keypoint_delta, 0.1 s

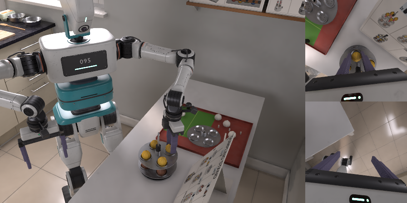R -403 819 787, 0 100 0, -89 0 -45, 128. L 98 860 908, 0 100 0, 29 0 -96, 39. Base. Camera 1758, 1 56 83, 100 -2 0

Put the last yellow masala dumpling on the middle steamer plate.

R500500500 L501504501498500504500500495 B500500500
